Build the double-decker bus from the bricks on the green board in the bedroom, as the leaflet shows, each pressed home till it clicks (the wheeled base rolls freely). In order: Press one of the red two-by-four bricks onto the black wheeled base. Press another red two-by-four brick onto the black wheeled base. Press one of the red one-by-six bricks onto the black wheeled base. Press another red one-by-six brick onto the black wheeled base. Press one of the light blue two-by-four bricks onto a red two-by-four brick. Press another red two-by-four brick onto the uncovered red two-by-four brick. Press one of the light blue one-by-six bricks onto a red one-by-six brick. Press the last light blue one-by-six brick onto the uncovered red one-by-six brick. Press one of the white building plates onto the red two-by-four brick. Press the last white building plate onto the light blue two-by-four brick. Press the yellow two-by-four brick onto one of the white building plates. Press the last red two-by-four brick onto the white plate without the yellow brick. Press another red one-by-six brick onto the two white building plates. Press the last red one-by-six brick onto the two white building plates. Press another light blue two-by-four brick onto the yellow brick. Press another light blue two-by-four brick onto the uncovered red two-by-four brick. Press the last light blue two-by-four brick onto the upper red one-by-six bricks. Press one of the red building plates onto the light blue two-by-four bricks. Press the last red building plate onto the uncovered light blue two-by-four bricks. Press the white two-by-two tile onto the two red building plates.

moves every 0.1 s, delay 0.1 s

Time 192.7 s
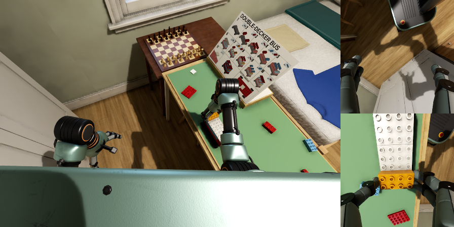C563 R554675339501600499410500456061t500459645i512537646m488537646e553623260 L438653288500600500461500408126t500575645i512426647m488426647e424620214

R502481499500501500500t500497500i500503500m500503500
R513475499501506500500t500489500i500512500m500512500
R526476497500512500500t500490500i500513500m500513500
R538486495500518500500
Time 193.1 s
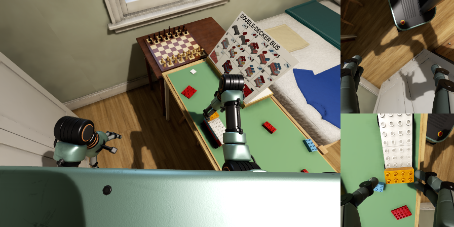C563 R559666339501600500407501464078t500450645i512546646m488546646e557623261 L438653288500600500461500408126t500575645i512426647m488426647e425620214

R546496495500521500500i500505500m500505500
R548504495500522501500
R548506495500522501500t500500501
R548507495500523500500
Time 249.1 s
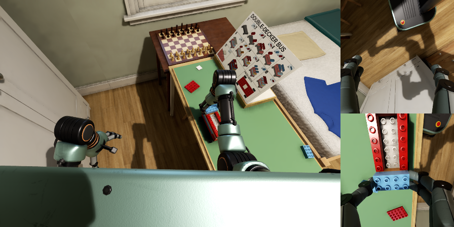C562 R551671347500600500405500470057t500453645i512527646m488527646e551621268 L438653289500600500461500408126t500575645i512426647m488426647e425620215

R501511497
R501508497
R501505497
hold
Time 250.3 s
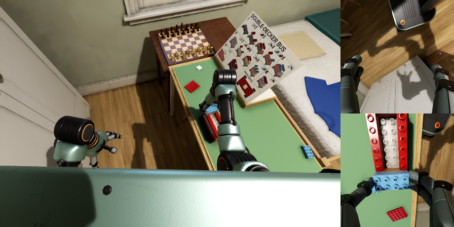C563 R551670345499600499405499470061t500450645i512528646m488528647e551621267 L438653288500600500461500408126t500575645i512426647m488426647e425620214

R503481498t500493501i500512500m500512500
R515475494500501500500t500494500i500517500m500517500
R531475488500502500500t500499500
R546483482500503500500t500504500
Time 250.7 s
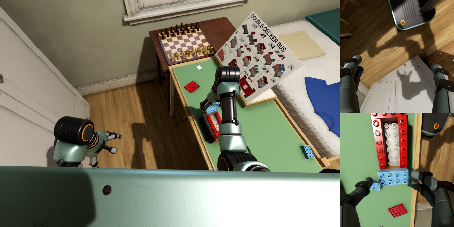C563 R553664344499600499404499470076t500444645i512537647m488537647e553621267 L438653288500600500461500408126t500575645i512426647m488426647e425620214

R555492479500503500500t500507500
R558499477500503500500t500507500
R560501477500503500500t500505500
R558502477500503500500t500503500
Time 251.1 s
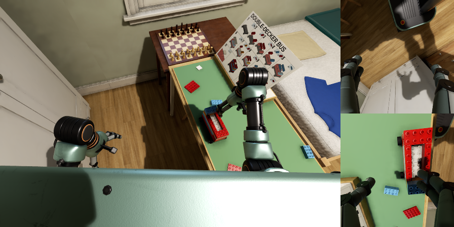C563 R574660337500600499403500474079t500450645i512546646m488546647e573622260 L438653288500600500461500408126t500575645i512426647m488426647e424620214

R556502478500503500500
R557503477500503500500
R557503478500503500500
R558504477500504500500
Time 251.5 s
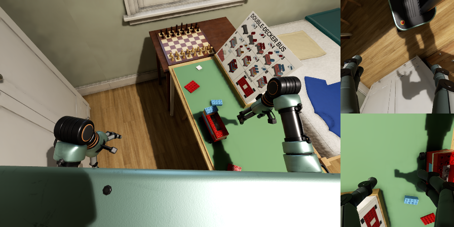C563 R597661328500600499402500479076t500452645i512546646m488546647e599615250 L438653288500600500461500408126t500575645i512426647m488426647e424620214

R556504478500503500500
R557505477500503500500
R556505478501503500500
R557505477501504500500
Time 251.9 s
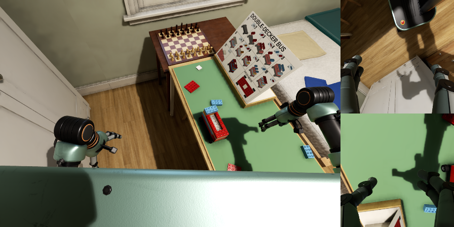C563 R624664318500600499401499484076t500452645i512546646m488546647e624594238 L437653289500600500461500408126t500575645i512426647m488426647e424620215

R557505477500503500500
R557506477500503500500
R557507478500503499500
R557508478500503499500
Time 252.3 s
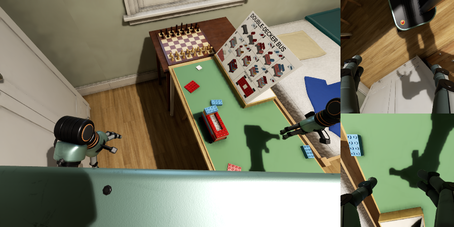C563 R648666309499600500401499488076t500452645i512546646m488546647e632581235 L437653289500600500461500408126t500575645i512426647m488426647e424620215

R555508478500503499500
R550509479501503499500
R543510483501503499500
R529510488
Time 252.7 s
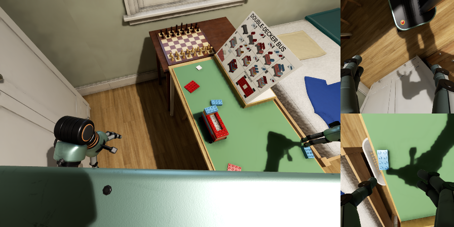C563 R670670300500600500400500493076t500452645i512546646m488546647e631582238 L437653289500600500461500408126t500575645i512426647m488426647e424620215

R516508493
R506504496
R501501498
hold
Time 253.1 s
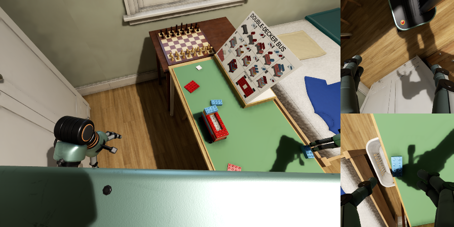C563 R676674298500600500400500494076t500452645i512546646m488546647e630585240 L437653289500600500461500408126t500575645i512426647m488426647e424620215

hold
hold
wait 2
R498498500
hold
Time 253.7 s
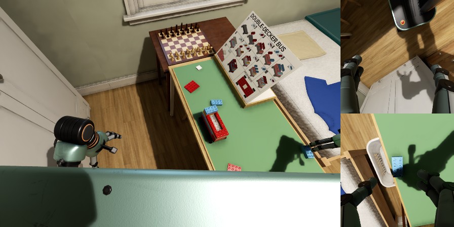C563 R676674298500600500400500494076t500452645i512546646m488546647e630585240 L437653289500600500461500408126t500575645i512426647m488426647e424620215

hold
hold
R499501499 L499502499
R499508499e500510501 L499509499e500509500
R499516499e500518501 L499517499e500518500
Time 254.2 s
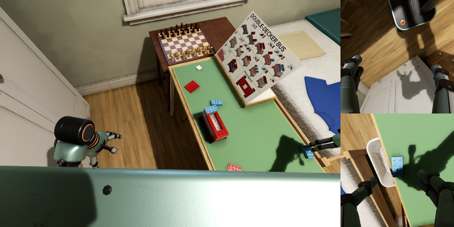C563 R676674298500600500400500494076t500452645i512546646m488546647e630585240 L437654289500600500461500408126t500575645i512426647m488426647e424620214

R498522499e500524501 L499523499e500523500
R499521500e500523501 L499522500e500523500
R499517500e501519500 L499518499e499521501
R499508499e501511499 L499510499e499514501
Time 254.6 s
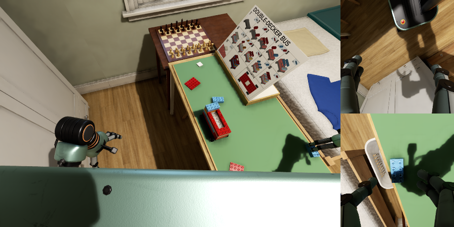C563 R676674298500600500400500494076t500452645i512546646m488546647e630584240 L437654289500600500461500408126t500575645i512426647m488426647e424619214

hold
hold
R499499499
hold
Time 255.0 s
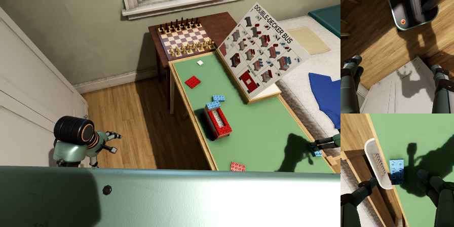C563 R676673298500600500400500494076t500452645i512546646m488546647e630584240 L437653289500600500461500408126t500575645i512426647m488426647e424620215

Rt500502500i500497500m500497500
R499502499t500510500i500489500m500489500
R499505499t500505500i500496500m500496500
R499507499t500501500
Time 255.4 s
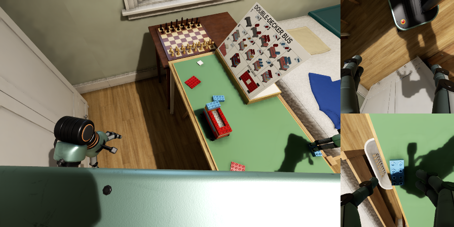C563 R676675298500600500400500494064t500459645i512539647m488540647e630586240 L437653289500600500461500408126t500575645i512426647m488426647e424620215

R499508499t500505500i500496500m500495500
R499511499t500505500i500495500m500495500
R499514499t500505500
R499513499t500506500i500495500m500495500
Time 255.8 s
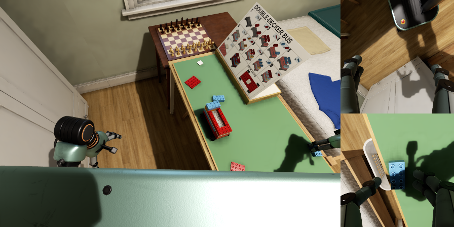C563 R676679298500600500400500494058t500462645i512537647m488537647e628588242 L437653288500600500461500408126t500575645i512426647m488426647e424620215

R499509500t500516497i500487498m500487498
R499505500t500501500i500499500m500499500
Ri500502500
Rm500506501
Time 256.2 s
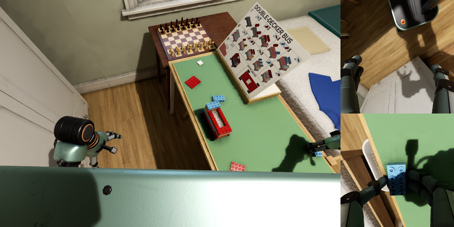C563 R676683298500600500400500494042t500470644i512530646m488530646e626591245 L437653288500600500461500408126t500575645i512426647m488426647e424620214

hold
Rt500502500i500498500m500497500
Rt500505500i500495500m500495500
hold
Rt500505500i500495500m500495500
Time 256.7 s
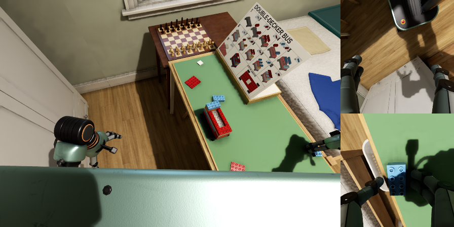C563 R676683298500600500400500494046t500468645i512531646m488531647e626591245 L437653288500600500461500408126t500575645i512426647m488426647e424620215

R500499499t500505500i500495500m500495500
Rt500505500i500495500m500495500
Rt500505500i500495500m500495500
R499498499t500505500i500496500m500495500
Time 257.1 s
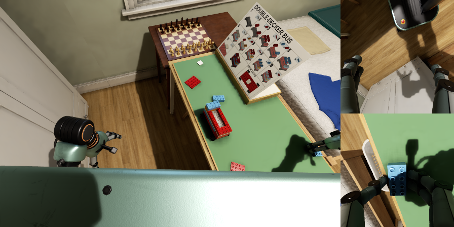C563 R676683298500600500400500494037t500472645i512527646m488526647e626591245 L437653288500600500461500408126t500575645i512426647m488426647e424620215

Rt500505500i500496500m500495500
Rt500505500i500496500m500495500
Rt500499500i500495500m500499500
Rt500509497i500494498m500493497
Rt500521492i500486495m500484494
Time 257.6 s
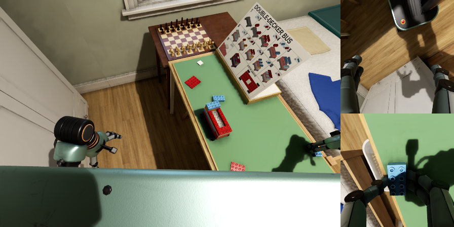C563 R676683298500600500400500494029t500476646i512523647m488522647e626591245 L437653288500600500461500408126t500575645i512426647m488426647e424620215

Rt500531485i500479491m500477490
Rt500530485i500479491
Rt500530485i500478491m500476491
Rt500529486i500477491
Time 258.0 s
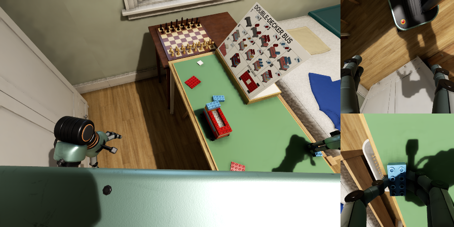C563 R676683298500600500400500494025t500479645i512521646m488521646e626591245 L437653288500600500461500408126t500575645i512426647m488426647e424620215

R499491499
R499481500
R498464500500501500500
R495451501
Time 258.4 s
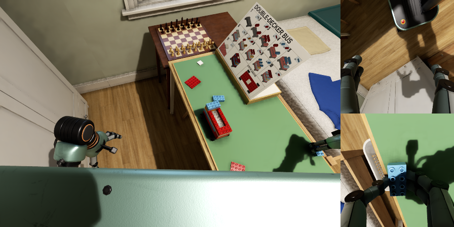C563 R676678298500600500400500494025t500479645i512521646m488521646e629586241 L437653288500600500461500408126t500575645i512426647m488426647e424620214

R479454507500504500500
R461465515500508501500
R448476520500511501500
R446482522500512501500
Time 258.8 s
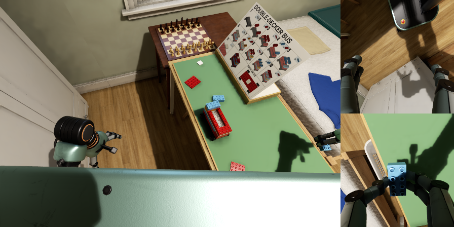C563 R668663301501600500400501500025t500479645i512521646m488521646e635573236 L437653289500600500461500408126t500575645i512426647m488426647e424620215

R446484522500513501500 L499499500
R447485522501513501500
R445486522501512501500
R446488521500512501500
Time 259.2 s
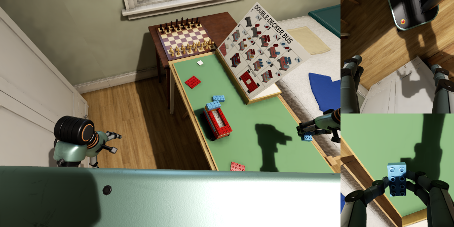C563 R647657310500600500402500517025t500479645i512521646m488521646e636571236 L437653288500600500461500408126t500575645i512426647m488426647e424620215

R449489520500511501500
R457490518500510501500
R467493513500508501500
R478497508500505500500
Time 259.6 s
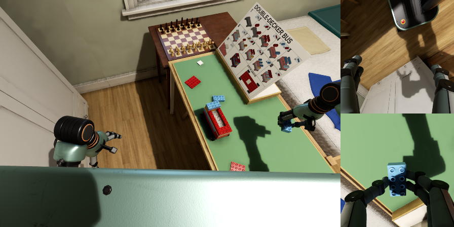C563 R625652320499600500406499534025t500479645i512521646m488521646e627590241 L437653289500600500461500408126t500575645i512426647m488426647e424620215

R488499503500502500500
hold
hold
R500499499
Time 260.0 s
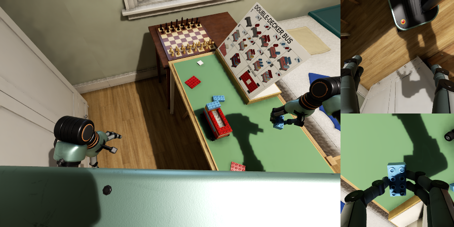C563 R621652321499600500407499537025t500479645i512521646m488521646e625593242 L437653289500600500461500408126t500575645i512426647m488426647e424620215

hold
B500501499
B502504496
B506510491
B510518485
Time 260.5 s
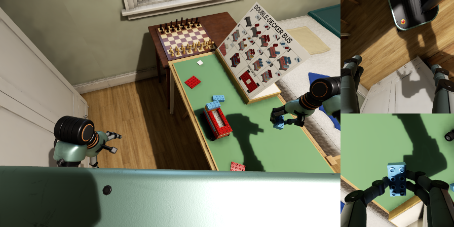C563 R621652321499600500407499537025t500479645i512521646m488521646e624593242 L437653289500600500461500408126t500575645i512426647m488426647e423620216

R497498501 B513524478
B517530473
B520536468
B523541463
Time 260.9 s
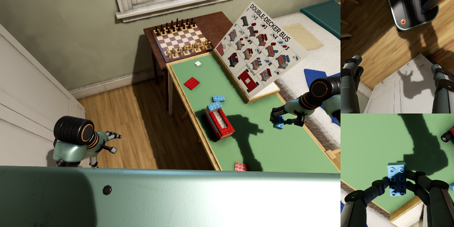C563 R620652321499600500407499537025t500479645i512521646m488521646e624593242 L437653289500600500461500408126t500575645i512426647m488426647e423620215

B526546458
B530551453
B532554450
B534557447
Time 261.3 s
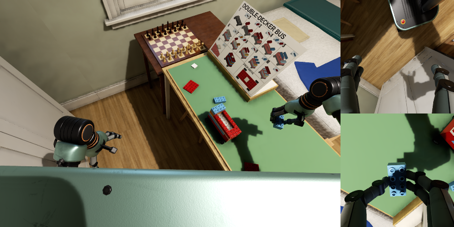C562 R620652322499600500407499537025t500479645i512521646m488521646e624593243 L437653289500600500461500408126t500575645i512426647m488426647e423620215

B536562444
B536562444
B537564442
B539565439
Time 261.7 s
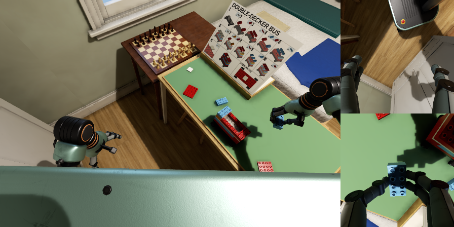C563 R621651321499600500407499537025t500479645i512521646m488521646e625593242 L437653288500600500461500408126t500575645i512426647m488426647e423620215

B539565440
B540566439
B539565440
B539564440
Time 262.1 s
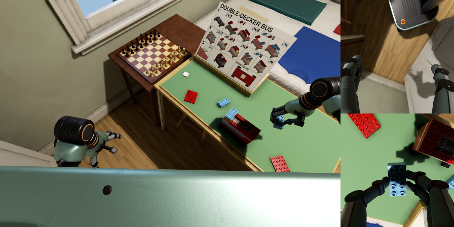C563 R621652321499600500407499537025t500479645i512521646m488521646e622593241 L437653289500600500461500408126t500575645i512426647m488426647e420620218

B536561444
B534559446
B532556449
B530550453
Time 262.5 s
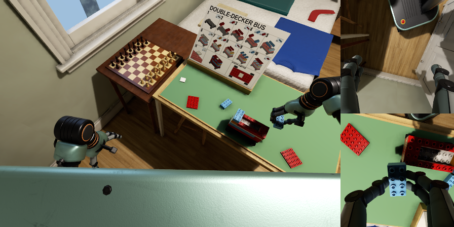C563 R621652321499600500407499537025t500479645i512521646m488521646e625593242 L438653289500600500461500408126t500575645i512426647m488426647e424620215

B527546457
B524542462
B521537466
B518532471
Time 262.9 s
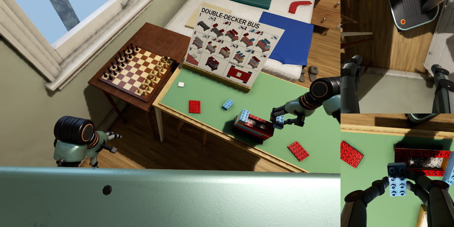C563 R621652321499600500407499537025t500479645i512521646m488521646e625593241 L438653288500600500461500408126t500575645i512426647m488426647e425620214

B514526476
B511520482
B507513488
B504507494
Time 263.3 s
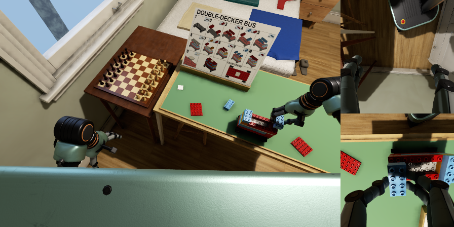C563 R621652321499600500407499537025t500479645i512521646m488521646e626593241 L438653288500600500461500408126t500575645i512426647m488426647e425620214

hold
hold
hold
hold
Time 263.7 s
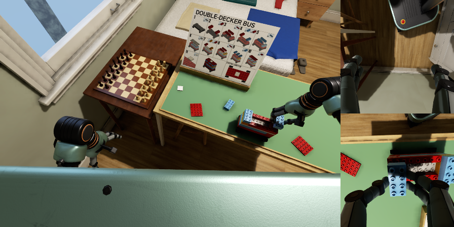C563 R621652321499600500407499537025t500479645i512521646m488521646e625593242 L438653288500600500461500408126t500575645i512426647m488426647e424620214

hold
R500507497
R503514494500499501500
R503514494
